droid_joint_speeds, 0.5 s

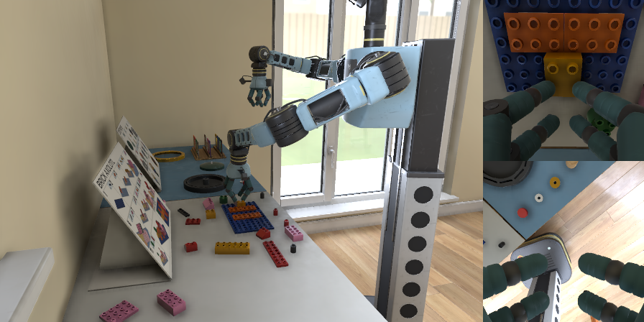R joints 84 75 -71 112 -87 103 -33, 420 -341 318, 0 0 -100, -34 -94 0, 22, tips 19 -19 109, 19 19 109, -19 20 109, -19 -20 109. L joints 63 8 -91 67 -113 68 82, 481 -32 38, 5 -13 -99, 94 34 0, 15, tips 18 16 131, 19 -15 132, -19 -11 131, -19 14 131. Torso joints 714. Base. Camera 336 1191 511, 10 -96 -27, -99 -10 -1

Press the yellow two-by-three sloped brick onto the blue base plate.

[0.00, -0.01, 0.00, -0.02, 0.00, 0.00, 0.00, 0.80, 0.000, 0.000, 0.000, 0.000, 0.000, 0.000, 0.000, 0.000, 0.000, 0.000, 0.000, 0.000, 0.01, 0.01, 0.01, 0.02, 0.01, 0.02, 0.00, 1.00, 0.000, -0.038, -0.024, 0.000, 0.058, -0.040, 0.000, 0.062, -0.040, 0.000, -0.060, -0.038, -0.001, 0.000, 0.000, 0.000]
